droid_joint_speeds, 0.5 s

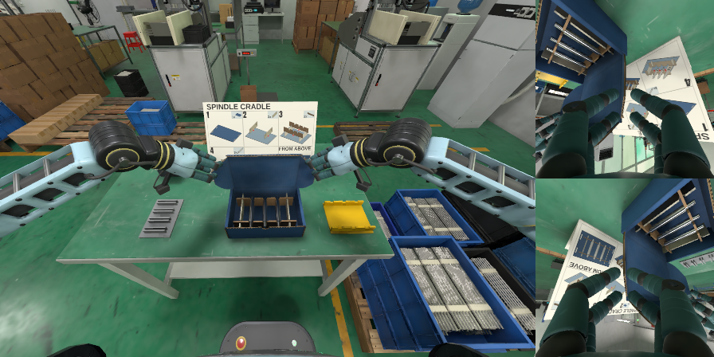R joints 70 65 -63 125 -104 58 105, 504 -134 207, 51 48 -71, -69 72 -1, 7, tips 19 -13 131, 19 10 129, -19 12 130, -19 -11 130. L joints 63 69 -56 126 -103 58 104, 499 155 206, 52 -47 -71, 67 74 0, 14, tips 18 15 131, 19 -15 131, -19 -15 131, -19 15 131. Torso joints 652. Base. Head 0 47. Camera 132 0 551, 68 0 -73, 0 -100 0

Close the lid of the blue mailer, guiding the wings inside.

[-0.10, -0.08, 0.14, -0.61, 0.92, 0.21, -1.41, 0.88, 0.000, -0.002, 0.000, 0.000, 0.005, 0.003, 0.000, 0.005, 0.002, 0.000, -0.007, 0.002, -0.07, -0.10, 0.12, -0.62, 0.89, 0.25, -1.38, 0.87, 0.000, 0.000, 0.000, 0.000, 0.000, 0.000, 0.000, 0.000, 0.000, 0.000, 0.000, 0.000, 0.000, 0.000, 0.000, 0.000, 0.00, 0.00]
